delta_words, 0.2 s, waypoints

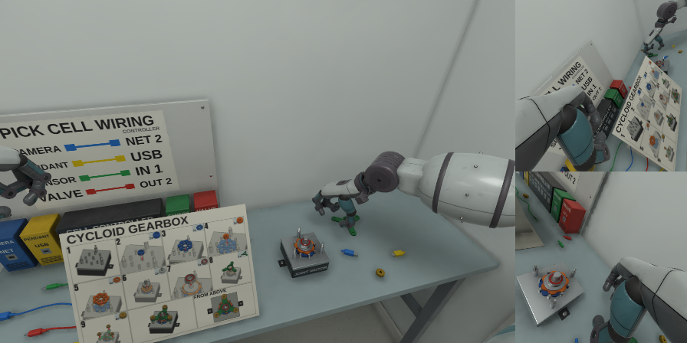R 239 581 594, 3 100 -5, -64 6 76, 35, tips 21 20 139, 23 96 141, 9 55 92. L -449 324 357, 0 100 0, -41 0 -91, 8, tips 24 -38 133, 26 -79 136, 9 -54 93. Base. Camera 1552, 0 56 83, 100 0 0

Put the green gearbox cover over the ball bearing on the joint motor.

R right 51 down 18 away 37 tipaway 1 cw 3 close 1t500500500i500500499m500500499 L right 0t500500500i500500500m500499500 B500500500
